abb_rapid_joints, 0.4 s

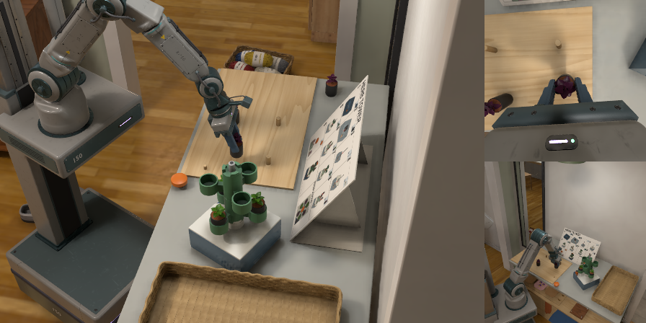R joints -14 33 16 116 -29 17 26, 525 235 90, 27 14 -95, 45 -89 0, 38. Torso joints 505. Camera 1448 -886 1399, -45 56 -69, 80 60 -3
MoveAbsJ [-13.9,32.9,15.7,115.6,-28.9,16.7,25.5], vmax, fine, tool0;
g_MoveTo 37.7;
Set_torso [505.1];

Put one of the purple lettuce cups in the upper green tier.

MoveAbsJ [-12.1,31.7,17.4,115.4,-27.9,18.3,24.0], vmax, fine, tool0;
g_MoveTo 29.9;
